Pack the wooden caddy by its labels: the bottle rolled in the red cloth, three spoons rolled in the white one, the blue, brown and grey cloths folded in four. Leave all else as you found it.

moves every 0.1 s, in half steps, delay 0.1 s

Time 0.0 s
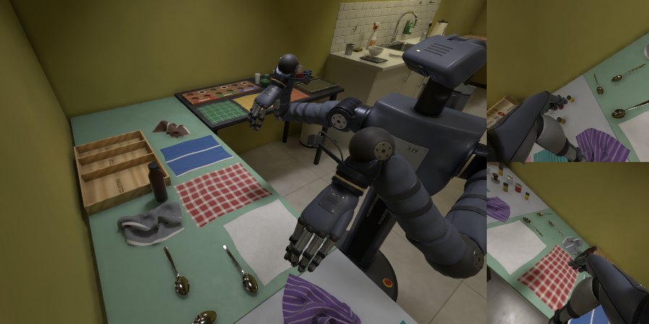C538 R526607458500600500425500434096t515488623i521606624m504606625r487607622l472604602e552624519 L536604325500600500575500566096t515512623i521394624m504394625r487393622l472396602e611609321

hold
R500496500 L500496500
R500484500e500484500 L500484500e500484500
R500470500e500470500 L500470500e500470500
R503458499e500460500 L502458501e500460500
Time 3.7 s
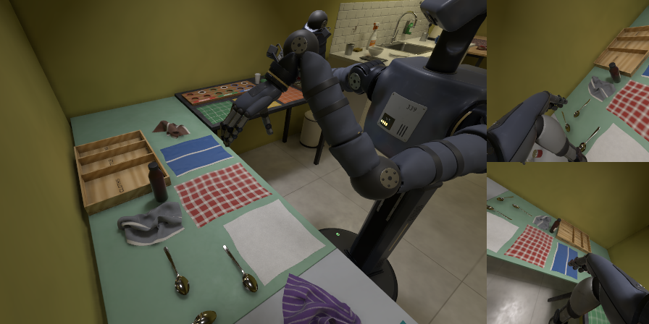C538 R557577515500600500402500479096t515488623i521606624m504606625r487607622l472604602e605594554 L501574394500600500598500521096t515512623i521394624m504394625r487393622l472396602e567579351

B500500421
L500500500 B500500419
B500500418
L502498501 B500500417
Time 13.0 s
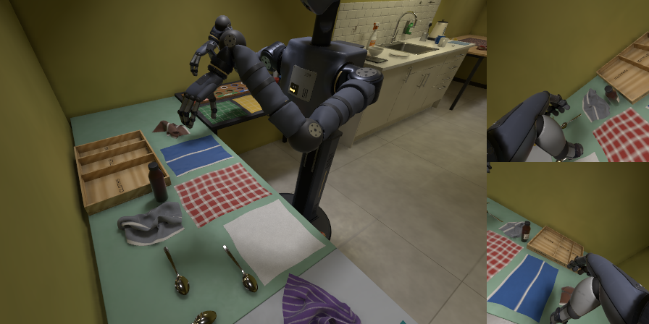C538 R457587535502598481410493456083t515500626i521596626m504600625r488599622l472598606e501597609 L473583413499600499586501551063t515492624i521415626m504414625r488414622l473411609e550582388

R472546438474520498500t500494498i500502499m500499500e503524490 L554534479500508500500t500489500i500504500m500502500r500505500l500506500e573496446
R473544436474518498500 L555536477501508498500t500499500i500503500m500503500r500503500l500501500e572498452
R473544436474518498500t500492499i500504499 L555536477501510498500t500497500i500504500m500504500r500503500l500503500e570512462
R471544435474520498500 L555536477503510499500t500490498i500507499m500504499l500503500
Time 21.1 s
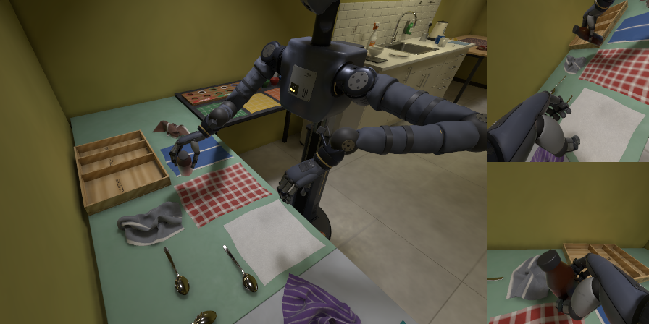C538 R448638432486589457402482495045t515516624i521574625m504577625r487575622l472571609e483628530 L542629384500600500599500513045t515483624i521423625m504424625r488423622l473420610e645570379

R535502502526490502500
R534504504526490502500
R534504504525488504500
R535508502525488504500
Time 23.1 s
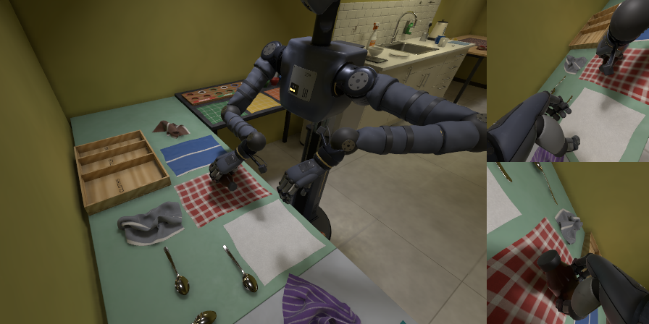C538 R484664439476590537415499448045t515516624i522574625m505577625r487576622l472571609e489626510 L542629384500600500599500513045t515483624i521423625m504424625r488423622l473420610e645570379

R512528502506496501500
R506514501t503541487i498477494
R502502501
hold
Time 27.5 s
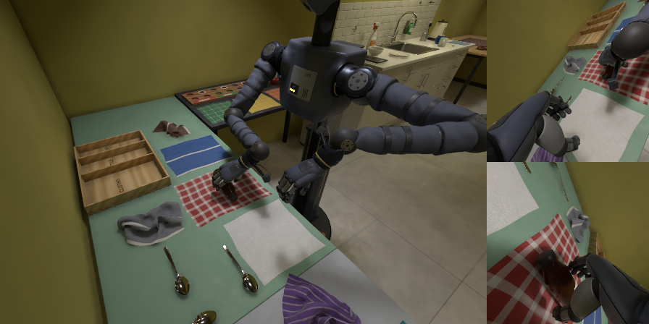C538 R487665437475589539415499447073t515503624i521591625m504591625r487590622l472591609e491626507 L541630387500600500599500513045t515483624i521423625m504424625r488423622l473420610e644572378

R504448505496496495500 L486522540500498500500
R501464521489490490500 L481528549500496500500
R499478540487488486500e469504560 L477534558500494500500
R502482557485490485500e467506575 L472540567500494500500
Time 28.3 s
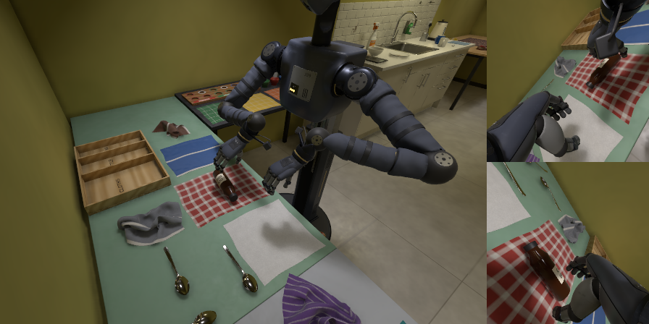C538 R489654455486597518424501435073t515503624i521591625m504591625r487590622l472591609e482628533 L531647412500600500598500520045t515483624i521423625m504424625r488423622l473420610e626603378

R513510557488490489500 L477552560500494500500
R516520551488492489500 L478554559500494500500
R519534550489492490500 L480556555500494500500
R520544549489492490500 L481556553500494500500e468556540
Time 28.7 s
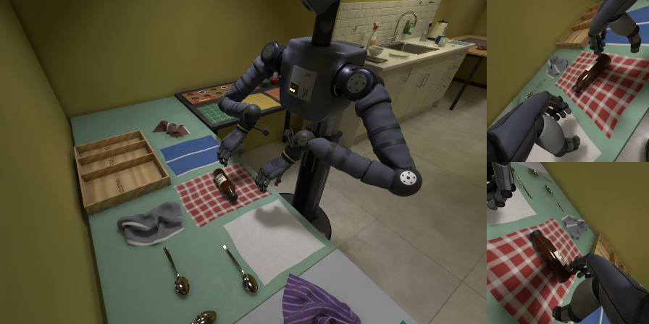C538 R492657465493599509428501431073t515503624i521591625m504591625r487590622l472591609e483628553 L527657424500600500597500524045t515483624i521423625m504424625r488423622l473420610e617619387

R520548544489492490500 L484552548500494500500e474546536
R518546539490494493500 L488546541499494502500
R516538529494496495500 L491534529
R510528519496498495500e504490531 L494524520500498500500
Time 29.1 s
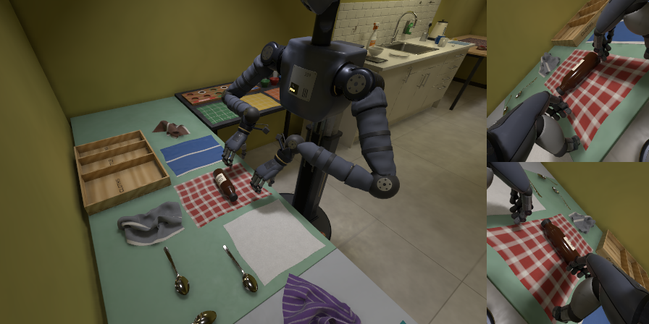C538 R497668474498600502432500427073t515503624i521591625m504591625r487590622l472591609e486626568 L523668434500600500596500529045t515483624i521423625m504424625r488423622l473420610e613628394

R504516509 L497514510
L499504502
hold
hold
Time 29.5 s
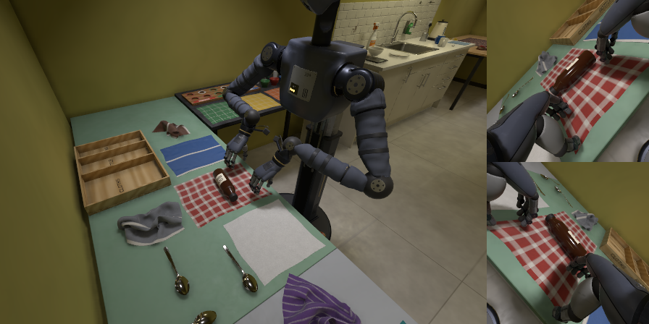C538 R498670476500600500432500426073t515503624i521591625m504591625r487590622l472591609e486625570 L523670436500600500596500529045t515483624i521423625m504424625r488423622l473420610e612629395

hold
Rt500506500i500496500m500496500r500497500l500496501 Lr500501500l500502500
Rt500513500i500488500m500488500r500489500l500488501 Lt500495500i500503500m500501500
Rt500513500m500488500r500489500 Lt500500501i500501500m500499500r500501500
Rt500505500i500489500m500490500r500489500 Lt500494500i500503500m500502500
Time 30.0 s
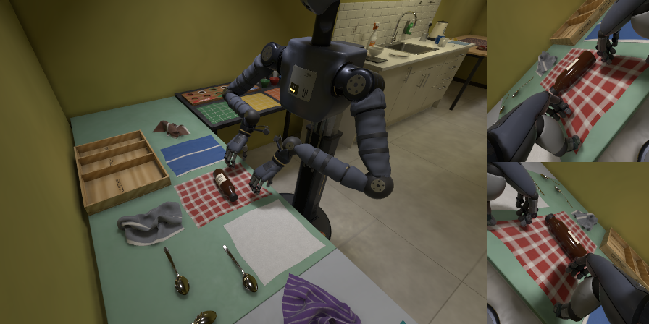C538 R498670476500600500432500426052t515513624i521581626m504581625r487581622l473579610e486625570 L523670436500600500596500529041t515481624i521425625m504424625r488423622l472422610e612629395

Rt500509499i500496499m500498499r500495500l500499499 Lt500501500i500499500m500501500
Rt500501500i500497500m500497500
Rt500502500i500498500r500499500 Li500499500
Rt501514498i500490499m500494499
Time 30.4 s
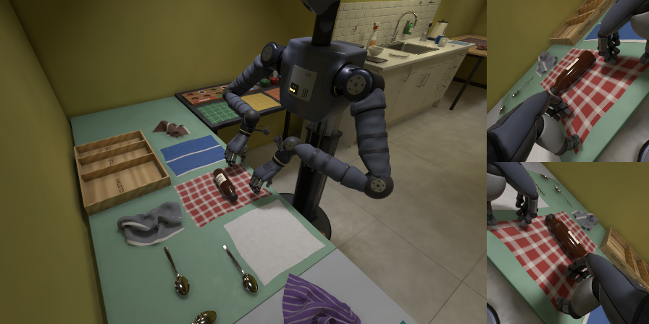C538 R498670476500600500432500426043t515518624i521576625m504576625r487577622l473578609e486625570 L523670436500600500596500529042t515481624i521424625m504425625r488424622l472422610e612629395

Rt500500501i500499500m500499500
Ri500502500m500501500
Rt499493501
hold
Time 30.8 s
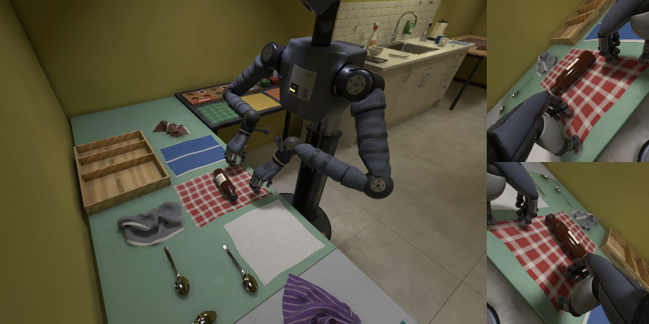C538 R498670476500600500432500426041t515519625i521575625m504575625r487576622l473578609e486625570 L523670436500600500596500529042t515481624i521425625m504425625r488424622l472422610e612629395

hold
R498510499 L498510499
R496518498 L496520498500498500500
R496522498 L496522498
R496522498 L497520501
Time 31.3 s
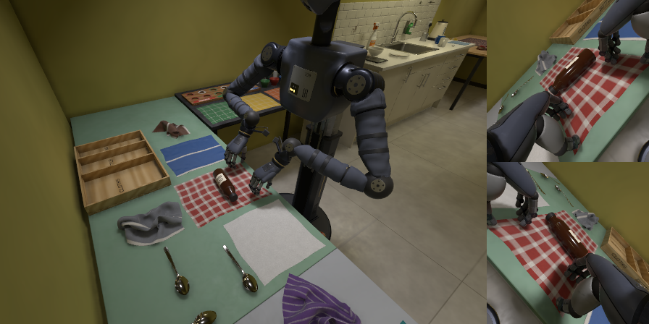C538 R497673475500600500432500426042t515518624i521575625m504575625r487576622l473578609e487625570 L522673435500600500595500530042t515482624i521425625m504425625r488424622l472422610e613630396

L498512499
R500504500
L500500500
hold
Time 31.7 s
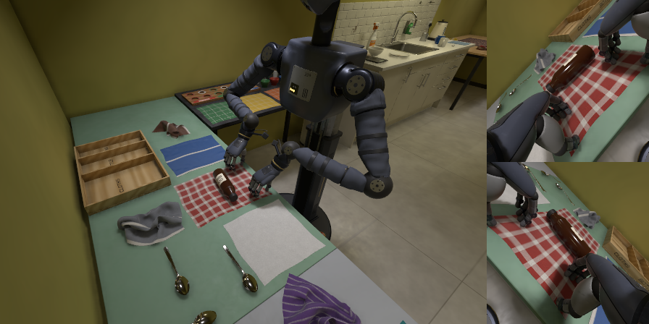C538 R497675475500600500432500426042t515518624i521575625m504575625r487576622l473578609e487626571 L522675435500600500595500530042t515482624i521425625m504425625r488424622l472422610e613630397

hold
R500502500 L500502500
R500504500 L500504500
R502506501 L500506500
R502506501 L500508500
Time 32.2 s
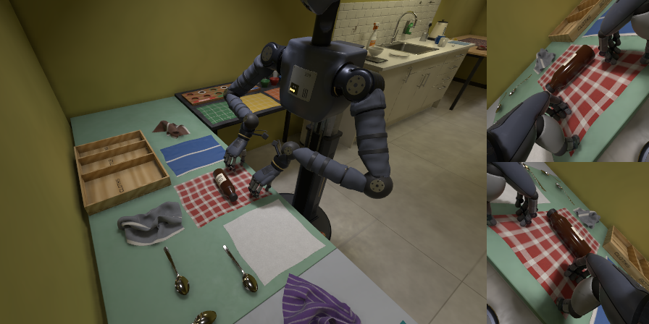C538 R497676475500600500432500426042t515518624i521575625m504575625r487576622l473578609e487626571 L522676435500600500595500530042t515482624i521425625m504425625r488424622l472422610e613630397

R500508500 L502508501
Rt501499500
hold
L501508498
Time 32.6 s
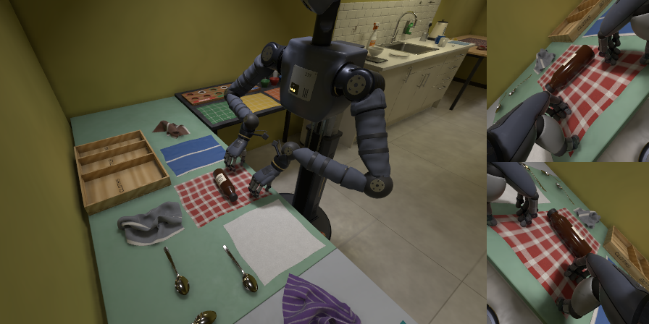C538 R497676475500600500432500426042t514518624i521575625m504575625r487576622l473578609e487626571 L522676435499600500595500530042t514482624i521425625m504425625r488424622l472422610e613631397

hold
Ri500501501
R499506502t502500501
Lt501500500
Rt501504500i500496500m500496500r500495500l500497500 Lt501496500i500504500m500504500r500504500l500502500
Rt501505500i500494500r500494500l500496500 Lt501495500i500505500r500505500l500503500
Rt500506500i500494500m500495501r500494500l500496500 Lm500505500r500505500
Rt500505500i500494500m500496500r500494500l500496500 Lt500496500i500505500m500505500r500505500l500503500
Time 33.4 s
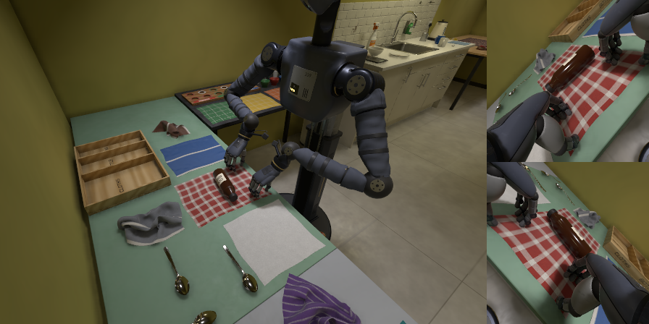C538 R497676475500600500432500426034t515522625i521571626m504571625r487570622l473575609e487626571 L522676435499600500595500530036t515479624i521428625m504429625r488428622l472425610e613631397

Rt500505500i500493500m500495500r500494500l500496500 L501506498t500496500i500505500m500504500r500505500l500504500
Rt500505500i500493500m500494500r500494500l500495500 Lt500496500i500505500m500505500r500505500
Rt500505500i500492499m500495500r500494500l500495500 Lt500496500i500506500m500505500r500505500l500504500
R501508503t500506500i500491499m500495500r500494500l500495500 Lt500495500i500506500m500505500r500505500l500505500
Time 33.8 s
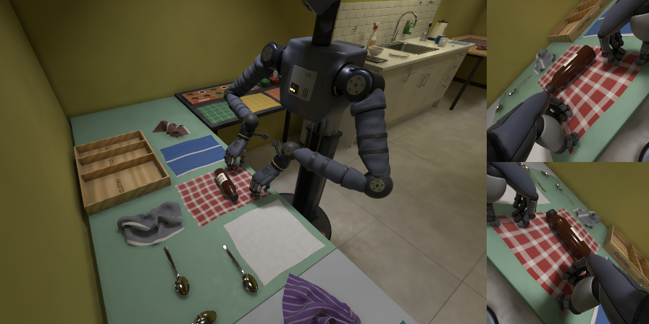C538 R497676475500600500432499426022t515527625i521564626m504564625r487562622l472568609e487626571 L522676435499600500595501530026t515475624i521433626m504436625r488435622l472430610e613631397

Rt500506500i500492499m500495500r500494499l500495500 L503508499i500506500m500505500r500505500l500505500
Rt500506500i500494500m500495500r500494499l500495500 Lt500495500i500507499m500505500r500505500l500506500
Rt500506500i500494500m500495500r500494500l500495500 Lt500495500i500507499m500505500r500505500l500506500
Rt500507500i500495500m500495500r500495500l500494500 Lt500495500i500506500m500505500r500505500l500506500
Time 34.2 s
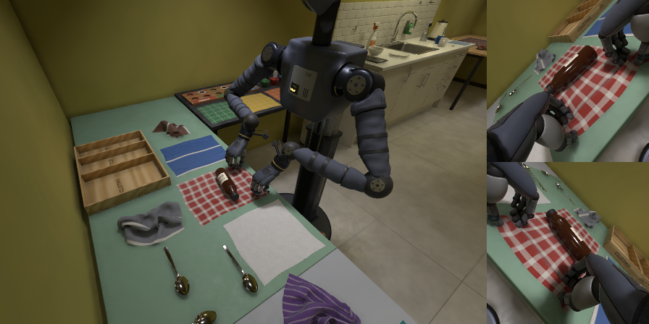C538 R497676475500600500432500426011t515531625i521557626m504559626r487555622l472563609e487626571 L522676436499600500595501530016t514471625i521440625m504441625r488441622l472436610e613631397

Rt500508500i500493500m500495500r500495500l500494500 Lt501494500i500505500m500505500r500505500l500506500
Rt501508499i500494499m500494500r500494500l500494500 Lt501494500i500505500m500505500r500505500l500506500
R497506501t501509499i500493499m500494500r500495500l500494500 Lt500494500i500506500m500505500r500506500l500506499
Rt501510499m500494500l500494500 Lt500494500i500506500m500505500r500506500l501507499
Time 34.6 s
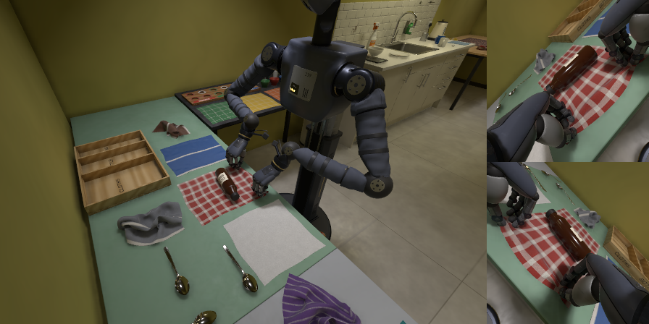C538 R497676475500600500432500426000t515537625i522551626m504552626r487549622l472555610e487626571 L522676436499600500595500530005t515466625i521445626m504448625r488447622l472444609e613631397

R498506499t500508499i499497499l501494500 Lt500493499i500507499m500505500r500506500l501506500
Rt502521493i498490496m500494497 Lt500493499i500507498m500505500l500505500
Rt504536483i497482491m501490494 Ll500503500
Rt507546474i497476487m501487492 Lt502482494i498511496m500504497
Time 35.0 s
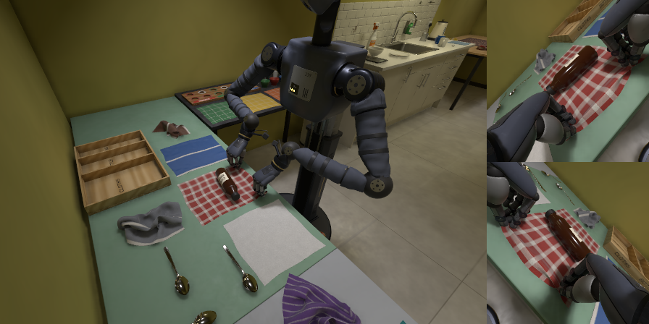C538 R497676475500600500432500426000t513539626i521549625m504550626r487547622l473549610e487626571 L522676435499600500595501530000t515464625i522449626m504452626r488453622l472451609e613631397

Lt504467485i497518492m501508495
Lt506457476i496525487m501511493
hold
hold
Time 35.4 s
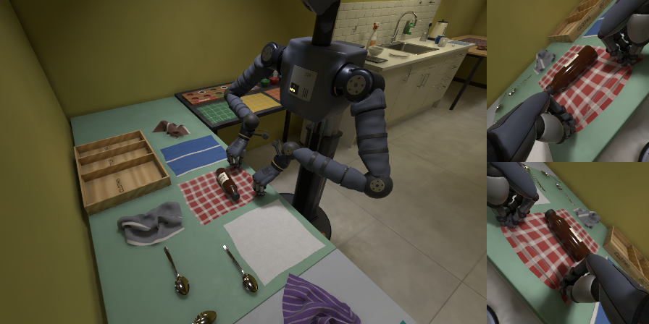C538 R497676475500600500432500426000t514540625i522550625m506550626r487547622l473549610e487626571 L522676435499600500595500530000t514451622i522453625m505454624r488453622l472451609e613631397

Lt506468480
hold
hold
Lm500510495
